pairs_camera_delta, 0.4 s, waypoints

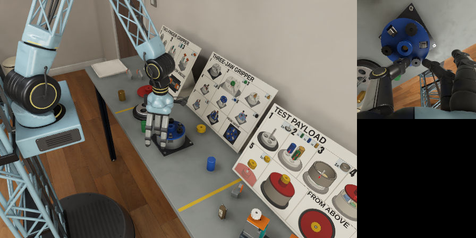R -72 36 1088, -3 79 62, -17 60 -78, 29, tips 0 -28 176, 30 95 176, 0 24 178, -30 95 177. Camera 784, 0 -79 -61

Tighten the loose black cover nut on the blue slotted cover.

position x=+1 y=-10 z=-8 rotation rx=-0.6 ry=-8.0 rz=-7.7 grip=-4 thumb thumb_x=+0 thumb_y=+3 thumb_z=+0 index index_x=+0 index_y=+24 index_z=-15 middle middle_x=+0 middle_y=-2 middle_z=+0 ring ring_x=+0 ring_y=+25 ring_z=-16
